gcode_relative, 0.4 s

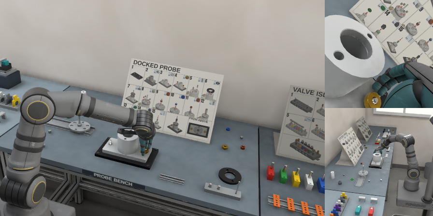R 400 -273 894, 0 0 -100, 100 0 0, 35, tips 14 15 105, 20 63 105, 6 63 105. Base. Camera -497 -519 1592, 86 19 -48, 26 -96 9

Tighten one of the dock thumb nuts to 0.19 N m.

G91 G1 X0.2 Y-0.9 Z0.5 A-0.1 B0.0 C19.5 S35.8
M100 (base) 0.0 -0.3 0.0
